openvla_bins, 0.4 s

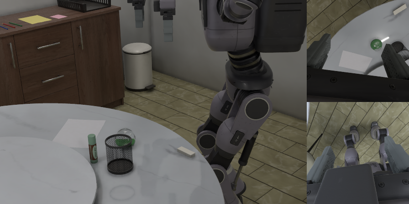R -54 -329 1853, 4 91 41, 3 -41 91, 94. L 50 -229 1522, 4 91 41, -3 41 -91, 94. Camera 762, -4 -91 -41

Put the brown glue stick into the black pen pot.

128 128 128 128 128 128 255 121 129 122 131 118 129 255
